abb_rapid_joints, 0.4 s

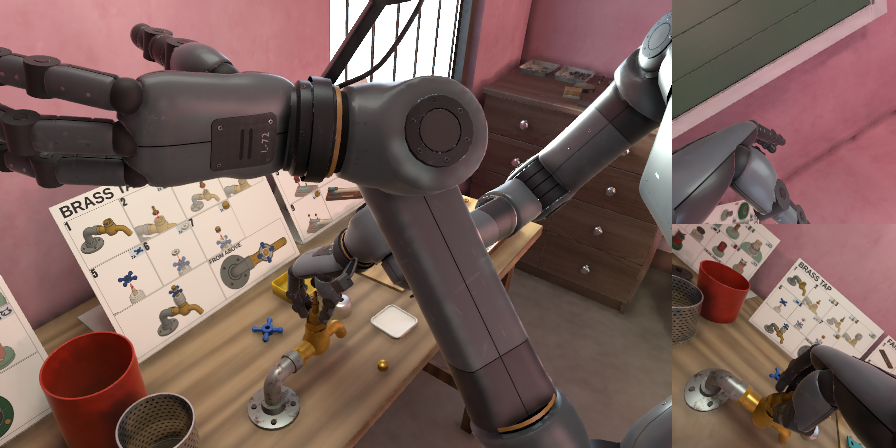R joints 23 20 -49 100 -6 -91 80, 550 -74 138, 0 1 -100, 90 -44 0, 17, tips 16 30 123, 25 63 124, 6 65 125, -13 42 57. L joints 26 13 -8 123 -33 -60 128, 622 248 623, 93 -33 17, -33 -94 -2, 96, tips 17 13 122, 29 -106 123, 6 -107 125, -18 -107 121. Torso joints 783. Base. Camera 408 544 721, 14 -82 -55, -98 -18 0
T_ROB_R: MoveAbsJ [22.7,20.1,-49.1,99.6,-6.3,-90.9,79.8], vmax, fine, tool0;
T_ROB_R: g_MoveTo 16.8;
T_ROB_R: Set_thumb [16.1,30.4,123.0];
T_ROB_R: Set_index [24.9,62.5,124.0];
T_ROB_R: Set_middle [5.6,64.9,125.3];
T_ROB_R: Set_ring [-13.4,41.7,57.4];
T_ROB_L: MoveAbsJ [25.8,13.3,-7.8,122.8,-33.1,-60.0,127.9], vmax, fine, tool0;
T_ROB_L: g_MoveTo 96.0;
T_ROB_L: Set_thumb [16.9,12.6,122.0];
T_ROB_L: Set_index [29.1,-106.0,123.5];
T_ROB_L: Set_middle [5.6,-106.9,124.6];
T_ROB_L: Set_ring [-18.0,-107.0,121.0];
Set_torso [783.2];
Set_base [0.0,0.0,0.0];

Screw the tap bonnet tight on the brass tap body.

T_ROB_R: MoveAbsJ [24.2,39.9,-50.4,109.3,22.1,-60.3,37.8], vmax, fine, tool0;
T_ROB_R: g_MoveTo 30.2;
T_ROB_R: Set_thumb [16.1,24.4,123.0];
T_ROB_R: Set_index [25.9,68.5,124.0];
T_ROB_R: Set_middle [5.6,72.2,124.6];
T_ROB_R: Set_ring [-13.4,39.8,63.7];
T_ROB_L: MoveAbsJ [25.6,13.3,-7.8,122.7,-33.2,-59.8,128.0], vmax, fine, tool0;
Set_torso [784.4];
Set_base [0.1,0.0,0.0];
